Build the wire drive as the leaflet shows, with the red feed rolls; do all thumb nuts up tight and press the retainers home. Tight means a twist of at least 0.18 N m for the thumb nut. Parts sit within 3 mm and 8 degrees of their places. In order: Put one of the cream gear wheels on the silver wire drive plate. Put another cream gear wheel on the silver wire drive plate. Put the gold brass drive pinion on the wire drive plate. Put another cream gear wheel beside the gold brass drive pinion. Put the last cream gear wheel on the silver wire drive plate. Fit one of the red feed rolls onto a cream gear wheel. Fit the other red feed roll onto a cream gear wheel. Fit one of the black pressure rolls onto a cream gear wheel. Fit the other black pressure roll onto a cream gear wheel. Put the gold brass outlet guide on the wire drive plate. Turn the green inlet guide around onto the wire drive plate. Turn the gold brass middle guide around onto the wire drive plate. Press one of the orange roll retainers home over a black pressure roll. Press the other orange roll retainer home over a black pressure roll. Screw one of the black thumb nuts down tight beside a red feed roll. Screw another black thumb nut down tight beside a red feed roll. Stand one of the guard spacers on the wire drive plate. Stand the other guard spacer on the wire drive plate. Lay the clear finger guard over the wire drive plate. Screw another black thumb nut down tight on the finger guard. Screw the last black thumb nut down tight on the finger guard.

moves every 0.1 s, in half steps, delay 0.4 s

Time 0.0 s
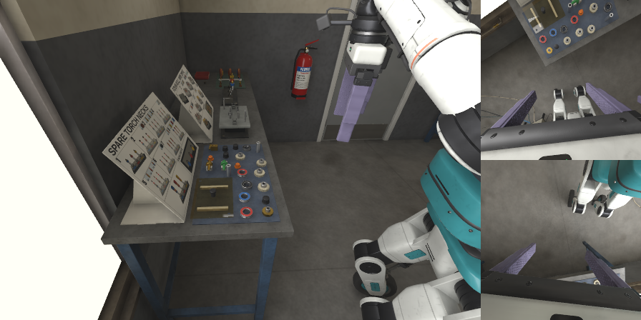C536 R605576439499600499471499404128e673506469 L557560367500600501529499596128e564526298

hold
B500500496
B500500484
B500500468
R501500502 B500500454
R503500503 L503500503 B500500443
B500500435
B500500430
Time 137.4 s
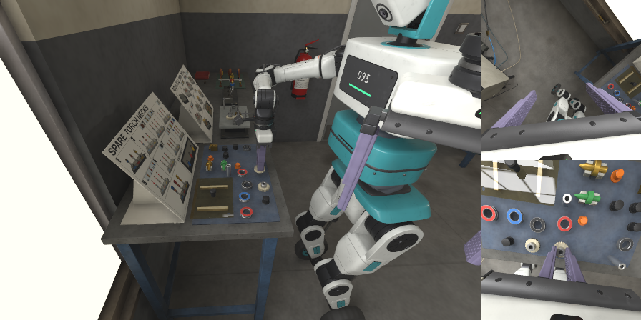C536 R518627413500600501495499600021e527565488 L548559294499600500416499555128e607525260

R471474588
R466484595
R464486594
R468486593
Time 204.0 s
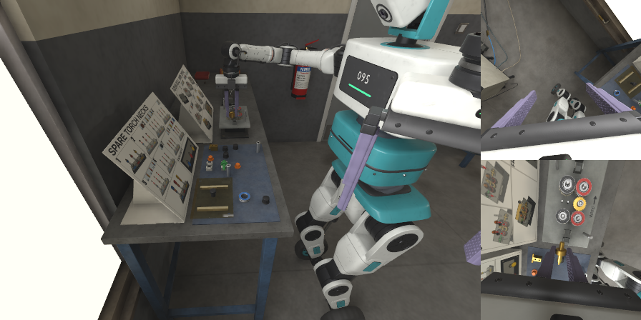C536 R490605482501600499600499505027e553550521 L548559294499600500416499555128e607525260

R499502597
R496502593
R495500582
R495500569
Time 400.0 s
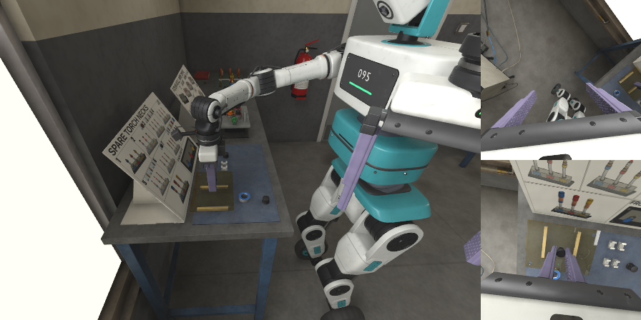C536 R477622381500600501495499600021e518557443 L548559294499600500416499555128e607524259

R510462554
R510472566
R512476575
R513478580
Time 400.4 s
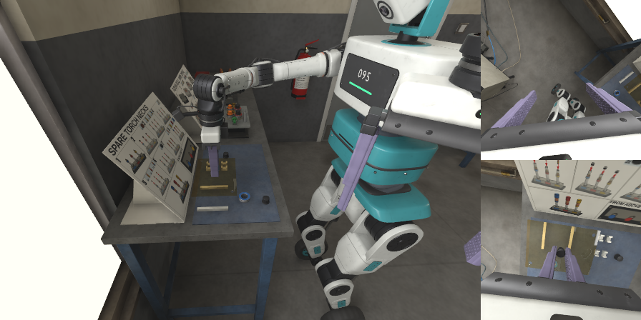C536 R479610385500600501494499600021e517552449 L548559294499600500416499555128e607524259

R512478581e512482578
R512478581e517472581
R513478582
R516478585
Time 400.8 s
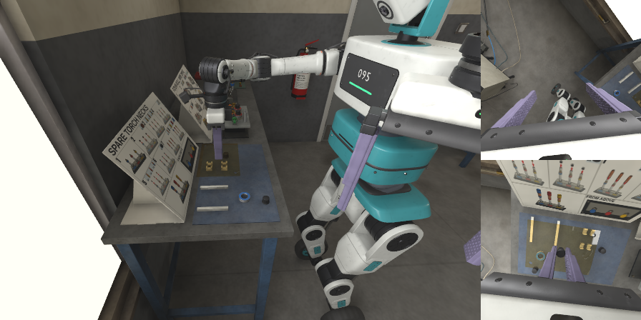C536 R481603400500600501495499600021e517550463 L548559294499600500416499555128e607524259

R516478585
R514478584
R513480582
R509486583
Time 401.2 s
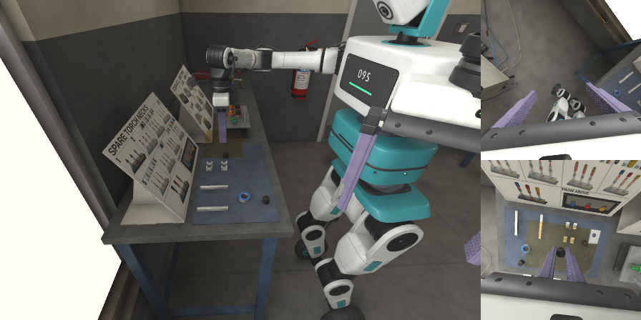C536 R484599418500600501495499600021e520546480 L548559294499600500416499555128e607525259

R506490583
R507494585
R508496586
R507498587
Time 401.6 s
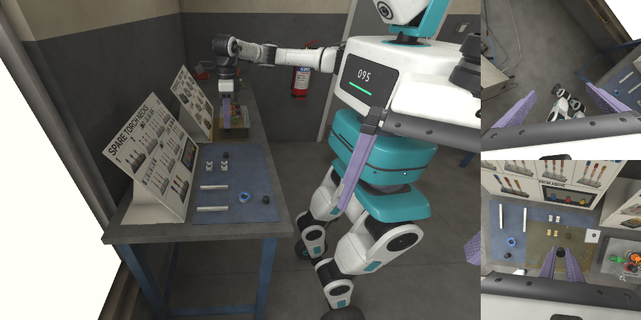C536 R487595436500600501494499600021e527545495 L548559294499600500416499555128e607525259

R504498587
R504500587
R506500586
R506496586
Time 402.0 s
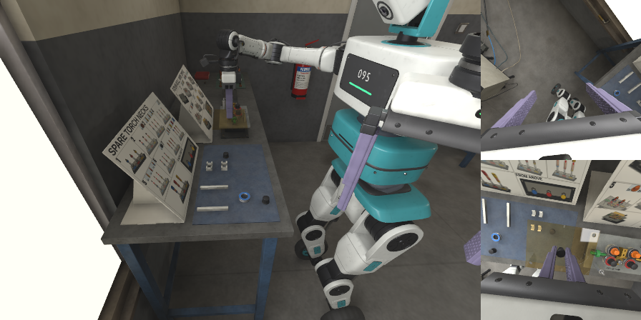C536 R488593455500600501495499600021e536545507 L548559294499600500416499555128e607525259

R503494586
R503498586
R504502584
R505502581
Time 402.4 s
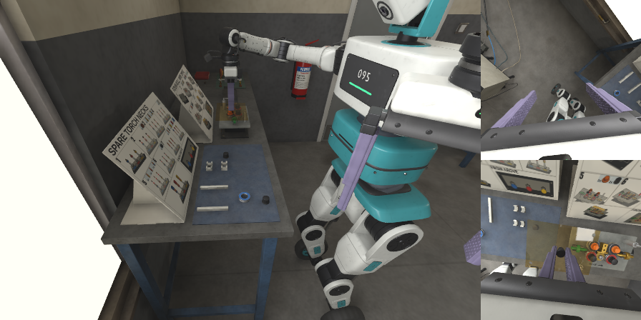C536 R489593474500600501494499600021e546544517 L548559294499600500416499555128e607525259

R503500580
R503500570
R503500560
R504502549
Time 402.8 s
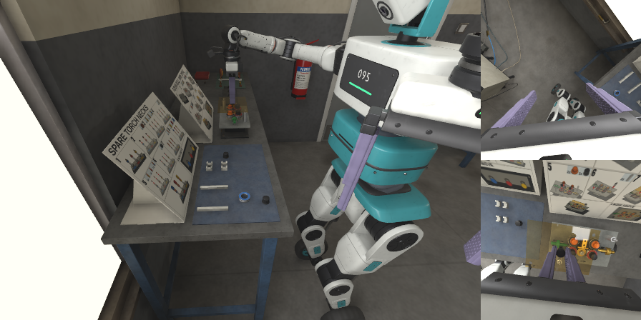C536 R490593493501600501494499600021e555544523 L548559294499600500416499555128e607525259

R504506536
R502514522
R501522507
R500520503
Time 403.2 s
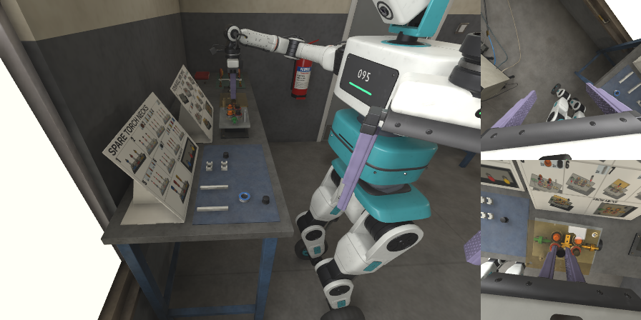C536 R491593507501600501494499600021e561543525 L548559294499600500416499555128e607525259

R500514500
R500506500
hold
hold
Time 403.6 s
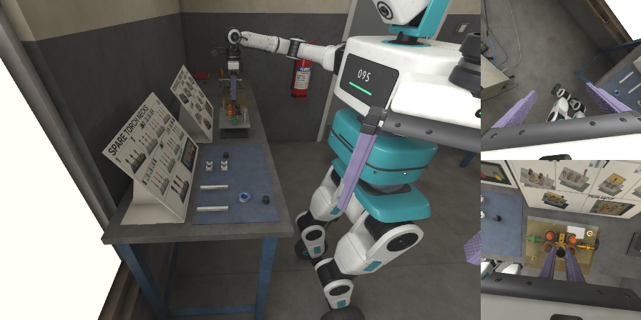C536 R491597511501600501495499600021e563544526 L548559294499600500416499555128e607525259

R502500499
R500502497
R500504497
R500504500
R500504500
hold
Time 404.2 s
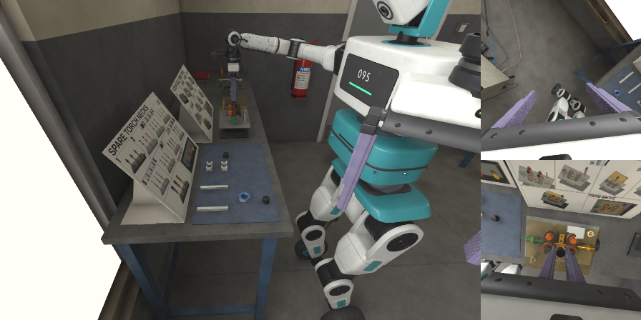C536 R491599511501600501495499600021e563544526 L548559294499600500416499555128e607524259

R502502499
R500504500
R500504500
R500504500
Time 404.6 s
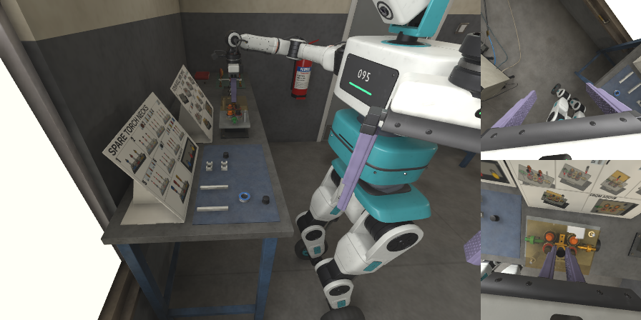C536 R491600511501600501495499600021e563544526 L548559294499600500416499555128e607524259

hold
hold
hold
R500502500
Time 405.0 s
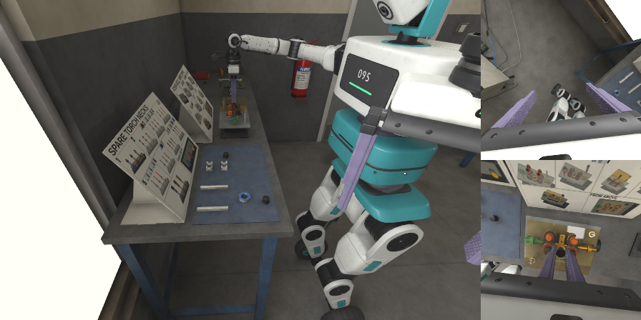C536 R491600511501600501495499600021e563544527 L548559294499600500416499555128e607524259

R500506500
R502506499
R502506499
R500506500
R500506500
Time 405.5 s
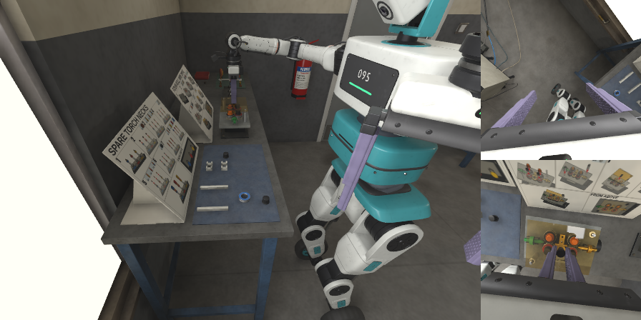C536 R491601511501600501495499600021e564544527 L548559294499600500416499555128e607524259

R499504498
R499502498
hold
hold
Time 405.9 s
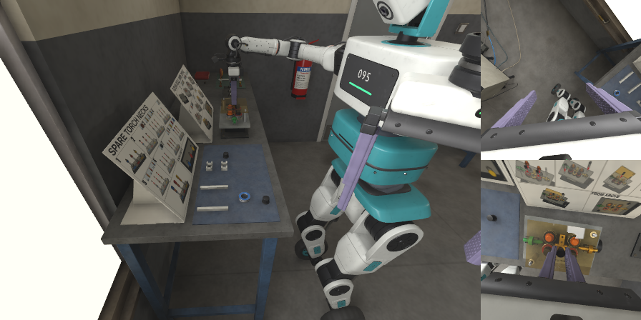C536 R491603511501600502495498600021e564544527 L548559294499600500416499555128e607524259

R500502500498500501515
R500502500498500501511
hold
hold
hold
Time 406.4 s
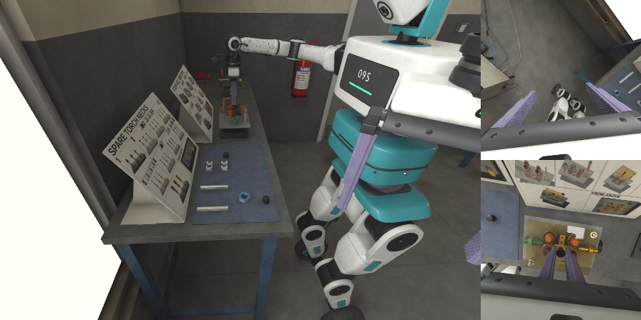C536 R491603511500600502495499600021e564545527 L548559294499600500416499555128e607524259

hold
hold
R500500500
hold
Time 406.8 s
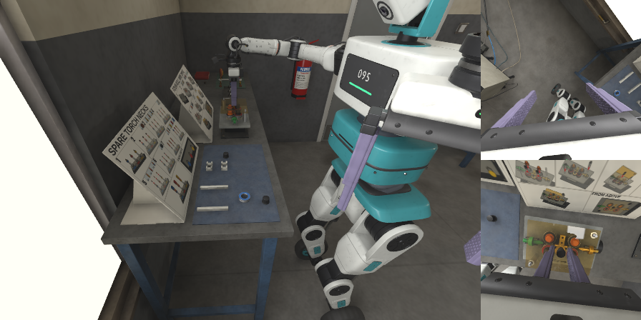C536 R491603511500600501495499600032e564545527 L548559294499600500416499555128e607525259

hold
R500494500
R500486500
R500472500e497488500
R501462494
R503466475500496500500
R505476452500490500500
R508488431502486499500
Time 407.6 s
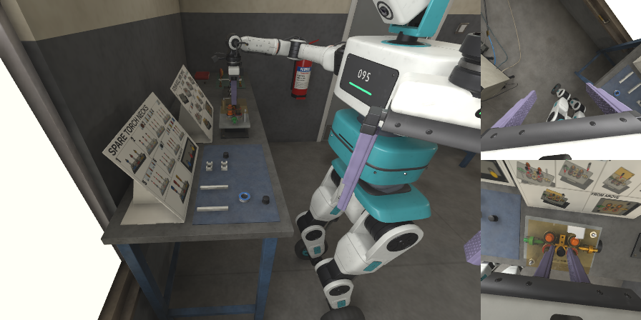C536 R491601511500600501495499600032e564544527 L548559294499600500416499555128e607525259

R511498419502484499500
R513500409500482500500
R515500402499482498500
R517504401499482498500
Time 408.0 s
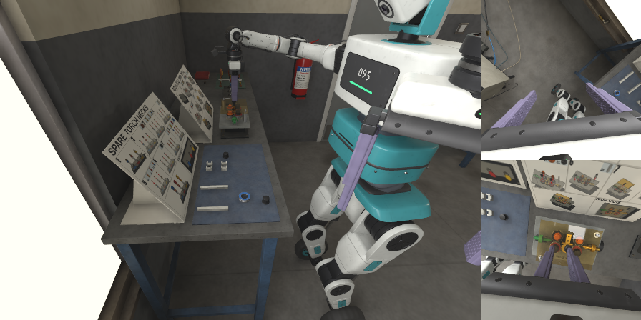C536 R492595504500600501490499599032e563543526 L548559294499600500416499555128e607524259

R518510402499482498500e469502484
R521516405497482500500
R522518404498482501500
R521520403500482500500
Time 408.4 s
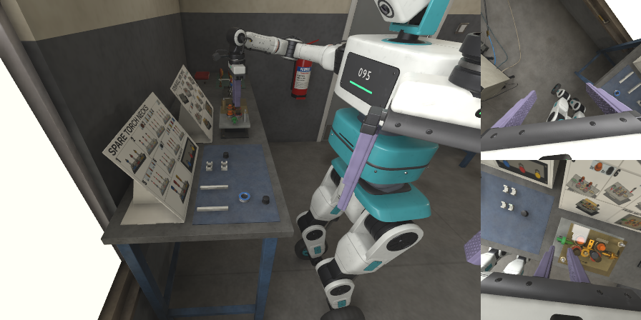C536 R495595483500600502477498597032e558544524 L548559294499600500416499555128e607524259

R521520403499482498500
R522522404499482498500
R524522406497482500500
R525522404498482501500
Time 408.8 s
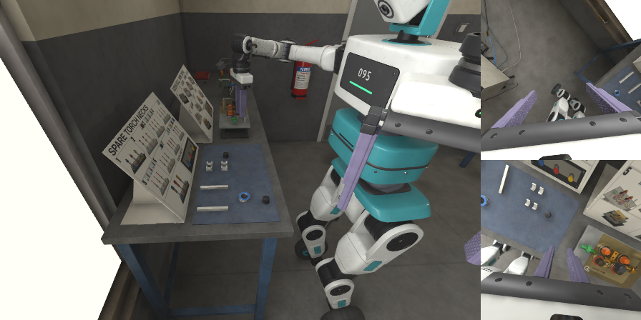C536 R500598462499600502464498593032e550545519 L548559294499600500416499555128e607524259

R525522404500484500500e448510439
R522520404500484500500e450508435
R521518405499482498500e453510433
R522522407499482498500
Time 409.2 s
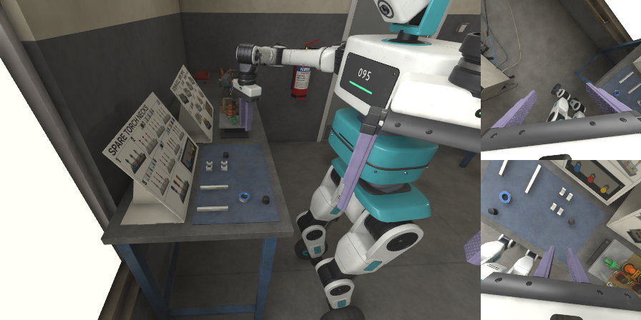C536 R505603442499600501451499587032e539548510 L548559294499600500416499555128e607524259

R522522407498482501500
R521520405498482501500
R519520407497482500500
R519522407497484500500
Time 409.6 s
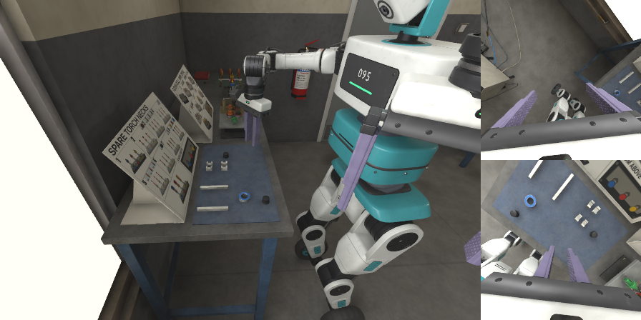C536 R510608421500600502440498580032e528551495 L548559294499600500416500555128e607524259

R519522407500484500500
R519518412500484500500
R518518424498486501500
R516524438498488501500
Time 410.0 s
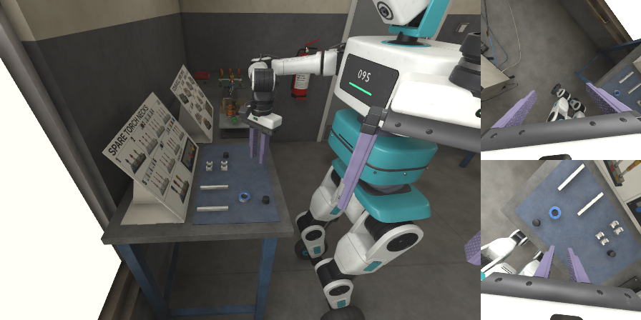C536 R515612400499600501430499571032e520554477 L548559294499600499416499555128e607524259

R514532450498490501500
R507546468
R504554486
R500550497
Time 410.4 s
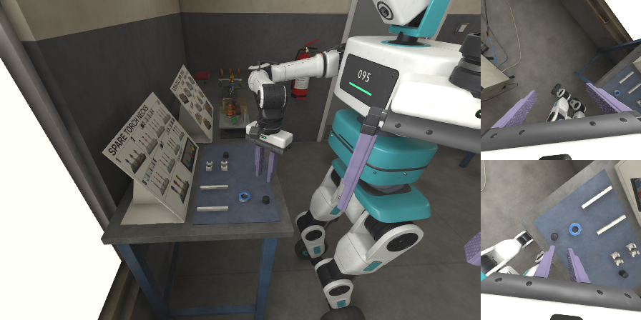C536 R519617382499600502422498563032e517556459 L548559294499600499416500555128e607524259

R500540500
R499532498
R500526500
R500520500
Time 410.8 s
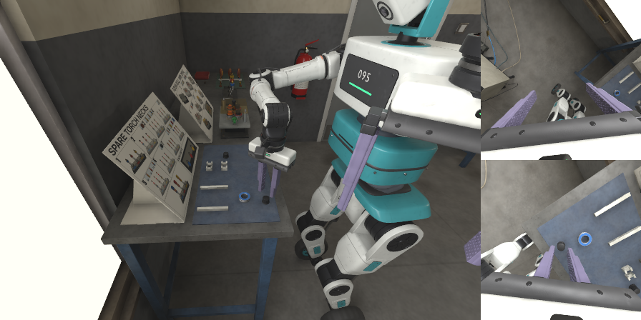C536 R521627377499600502420498561032e518560451 L548559294499600500416499555128e607525259

R500516500
hold
hold
R500500500500498500492
